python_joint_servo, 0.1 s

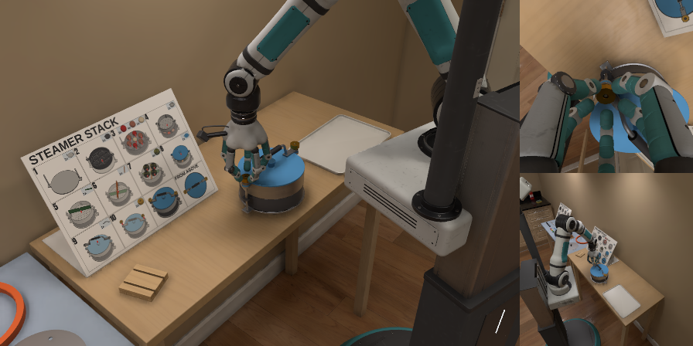R joints -45 23 118 0 39 119, 386 330 1010, 0 0 -100, 27 -96 0, 32, tips 0 -24 146, 23 -7 147, 14 19 146, -14 20 146, -23 -7 147. Torso joints 774. Base. Camera -522 874 1763, 68 -44 -58, -55 -83 -2
arm.servo_j([-0.787, 0.403, 2.052, 0.007, 0.684, 2.079])
arm.gripper.move(0.032)
arm.move_thumb(0.000, -0.024, 0.146)
arm.move_index(0.023, -0.007, 0.147)
arm.move_middle(0.014, 0.019, 0.146)
arm.move_ring(-0.014, 0.020, 0.146)
arm.move_little(-0.023, -0.007, 0.147)
torso.move(0.774)
base.move(0.000, 0.000, 0.000)

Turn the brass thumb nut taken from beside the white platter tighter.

arm.servo_j([-0.789, 0.383, 2.048, 0.007, 0.708, 2.082])
arm.gripper.move(0.031)
arm.move_thumb(0.000, -0.024, 0.147)
arm.move_index(0.023, -0.008, 0.146)
